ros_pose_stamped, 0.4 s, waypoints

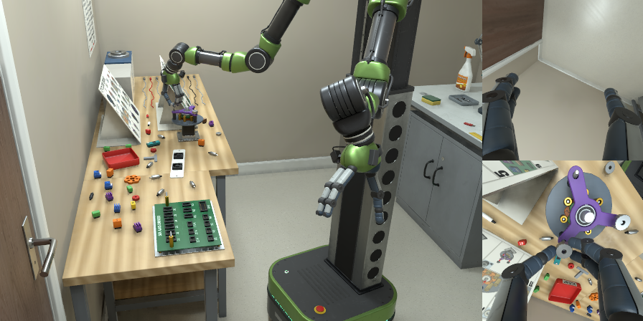R 495 -611 970, -3 6 -100, -50 87 7, 17, tips 0 -17 145, 12 17 146, -12 17 146. L 532 685 1139, 33 34 -88, -94 6 -33, 126, tips 0 75 145, 12 -74 147, -12 -74 147. Base. Camera 1102 1327 1654, -40 -81 -43, -90 44 1
right_pose: {position: {x: 0.4955, y: -0.6112, z: 0.9704}, orientation: {x: 0.257, y: -0.966, z: -0.032, w: 0.008}}
right_gripper: {position: 0.0172}
right_thumb: {thumb_x: 0.0000, thumb_y: -0.0173, thumb_z: 0.1448}
right_index: {index_x: 0.0115, index_y: 0.0167, index_z: 0.1464}
right_middle: {middle_x: -0.0115, middle_y: 0.0172, middle_z: 0.1461}
left_pose: {position: {x: 0.5317, y: 0.6850, z: 1.1387}, orientation: {x: -0.684, y: 0.686, z: 0.004, w: 0.248}}
left_gripper: {position: 0.1261}
left_thumb: {thumb_x: 0.0000, thumb_y: 0.0752, thumb_z: 0.1454}
left_index: {index_x: 0.0115, index_y: -0.0741, index_z: 0.1465}
left_middle: {middle_x: -0.0115, middle_y: -0.0741, middle_z: 0.1465}
base: {forward: 0.0000, left: 0.0000, turn_left: 0.000}

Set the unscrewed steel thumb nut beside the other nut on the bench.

right_pose: {position: {x: 0.4669, y: -0.5926, z: 0.9869}, orientation: {x: 0.252, y: -0.967, z: -0.036, w: 0.009}}
right_gripper: {position: 0.0026}
right_thumb: {thumb_x: 0.0000, thumb_y: -0.0102, thumb_z: 0.1426}
right_index: {index_x: 0.0115, index_y: 0.0103, index_z: 0.1438}
right_middle: {middle_x: -0.0115, middle_y: 0.0117, middle_z: 0.1444}
left_pose: {position: {x: 0.5316, y: 0.6853, z: 1.1386}, orientation: {x: -0.684, y: 0.686, z: 0.004, w: 0.248}}
base: {forward: 0.0000, left: -0.0001, turn_left: 0.000}
